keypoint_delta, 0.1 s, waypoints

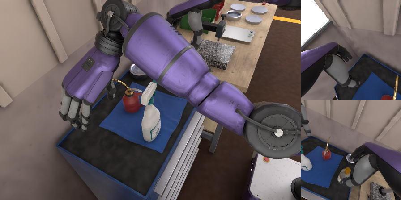R 93 539 798, -13 97 -22, -87 0 50, 111, tips 26 13 218, 37 150 220, 7 151 219, -22 152 213, -48 155 191. L -239 558 488, -4 100 7, 76 -1 65, 118, tips 27 -10 218, 37 -154 220, 7 -154 219, -22 -154 213, -48 -157 191. Camera 784, -5 74 67, 100 6 0

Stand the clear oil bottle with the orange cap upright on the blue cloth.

R499500501506500498498501502t500500500m500500500r500500500 L500500499500502502494498495t500500500i499499500m499500500r500500500l500498500
